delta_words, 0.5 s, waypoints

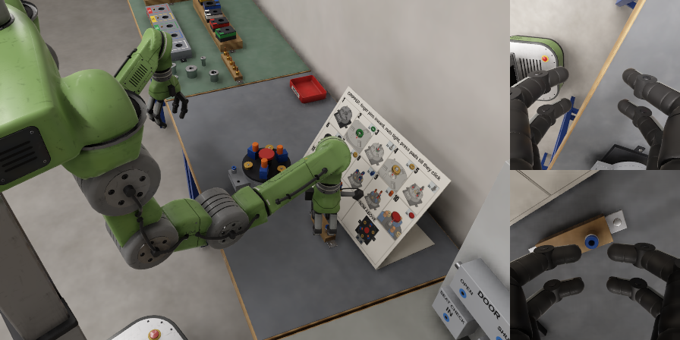R 172 962 776, 0 100 0, -2 0 -100, 22, tips 18 -19 131, 18 19 131, -18 19 131, -18 -19 131. L -276 888 1150, 0 100 0, 71 0 70, 52, tips 19 34 146, 18 -34 147, -18 -33 146, -18 34 147. Base. Camera 1012, 0 70 72, 100 1 0

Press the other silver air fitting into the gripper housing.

R right 1 down 14 away 3 open 2t501500500i500501500m500500500r500499500 L right 0 open 1i500499500m500500500r500500500 B500500500
